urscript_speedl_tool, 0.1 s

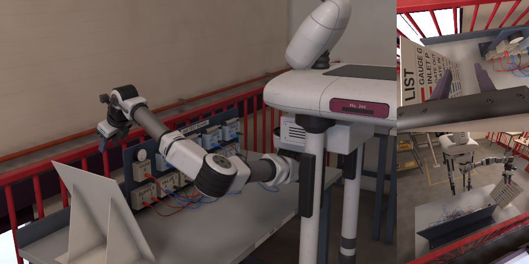R -305 448 1385, -38 78 49, 61 -19 77, 45. Base. Camera 824, -1 29 96, 100 4 0

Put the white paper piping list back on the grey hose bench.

speedl(in_tool([0.041, -0.202, -0.099, -0.24, -0.04, -0.18]), a=5)
rq_move(150)
set_base([0.000, 0.000, 0.00])
